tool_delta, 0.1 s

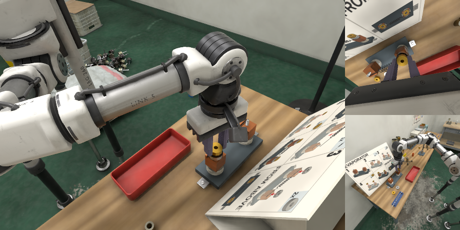R 53 423 323, -1 100 1, -89 0 -46, 27. Camera 527, -7 70 71, 99 10 0

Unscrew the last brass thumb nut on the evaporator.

R504498500501501443491
